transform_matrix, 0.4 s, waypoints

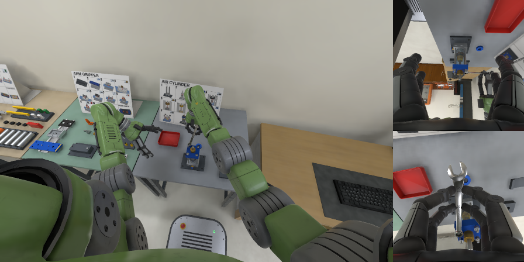R 583 89 160, -1 0 -100, -15 -99 0, 8, tips 19 -11 145, 18 13 146, -18 11 146, -18 -11 146. L 450 281 201, 0 -65 -76, 100 0 0, 126, tips 18 74 147, 18 -74 147, -18 -74 147, -18 74 147. Base. Camera 107 13 823, 58 8 -81, 14 -99 0
right matrix: 0.989 -0.146 -0.007 0.583 -0.146 -0.989 0.001 0.089 -0.007 0.000 -1.000 0.160; gripper: 0.008; thumb: 0.019 -0.011 0.145; index: 0.018 0.013 0.146; middle: -0.018 0.011 0.146; ring: -0.018 -0.011 0.146
left matrix: 0.001 1.000 -0.004 0.450 0.764 -0.003 -0.645 0.281 -0.645 -0.002 -0.764 0.201; gripper: 0.126; thumb: 0.018 0.074 0.147; index: 0.018 -0.074 0.147; middle: -0.018 -0.074 0.147; ring: -0.018 0.074 0.147
base: 0.000 0.000 0.000

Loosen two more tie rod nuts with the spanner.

right matrix: 0.989 -0.146 -0.008 0.582 -0.146 -0.989 0.001 0.089 -0.008 0.000 -1.000 0.170; gripper: 0.000; thumb: 0.018 0.022 0.123; index: 0.018 -0.034 0.110; middle: -0.018 -0.034 0.110; ring: -0.018 0.034 0.110
left matrix: 0.002 1.000 -0.003 0.449 0.764 -0.003 -0.645 0.281 -0.645 -0.001 -0.764 0.201
